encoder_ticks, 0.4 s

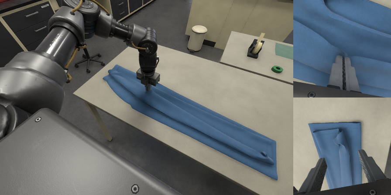R joints 111 71 -123 131 -52 -12 48, 444 -354 140, 34 25 -91, -93 -7 -37, 60. L joints 98 32 -122 94 -61 3 -29, 554 280 64, 4 0 -100, 0 -100 0, 2. Torso joints 736. Base. Head 30 52. Camera 115 37 625, 53 31 -79, 50 -87 0
3309,2854,652,3537,1453,1909,2589,60,3167,2411,663,3115,1349,2087,1718,2,736,0,0,2048,2389,2639

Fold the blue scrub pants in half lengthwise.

3309,2854,652,3537,1453,1909,2589,60,3187,2486,671,3327,1369,1874,1825,0,736,0,0,2048,2389,2639
